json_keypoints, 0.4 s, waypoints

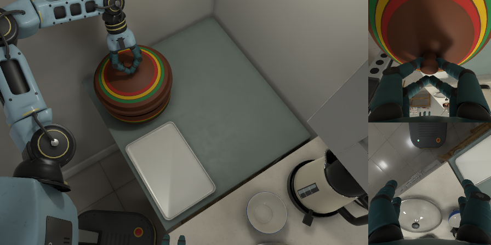R 347 16 1099, 0 0 -100, 0 100 0, 112, tips 19 -66 131, 19 66 131, -19 66 131, -19 -66 131. L 162 586 1050, 16 -39 -91, 93 37 1, 16, tips 18 16 129, 19 -16 130, -19 -5 126, -19 5 126. Base. Camera 372 61 1898, -2 38 -93, 100 6 0
{"right": {"points": [347.6, 16.5, 1218.6, 347.3, -49.6, 1098.8, 347.4, 82.1, 1098.5], "thumb": [18.6, -65.8, 131.2], "index": [18.6, 65.7, 131.2], "middle": [-18.6, 65.7, 131.2], "ring": [-18.6, -65.7, 131.2]}, "left": {"points": [142.6, 633.3, 1158.7, 178.7, 592.9, 1050.1, 145.3, 579.6, 1049.9], "thumb": [18.2, 15.8, 129.4], "index": [18.6, -16.4, 130.2], "middle": [-18.6, -5.2, 126.1], "ring": [-18.6, 5.1, 126.3]}, "base": [0.0, 0.0, 0.000]}

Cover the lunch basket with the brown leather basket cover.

{"right": {"points": [348.0, 16.6, 1218.4, 347.8, -49.4, 1098.5, 347.8, 82.3, 1098.4]}, "left": {"points": [141.8, 633.1, 1158.3, 169.5, 589.0, 1049.6, 149.6, 581.5, 1049.7], "thumb": [18.2, -3.3, 120.6], "index": [18.6, 15.2, 113.0], "middle": [-18.6, 13.7, 114.7], "ring": [-18.6, -13.3, 115.1]}}
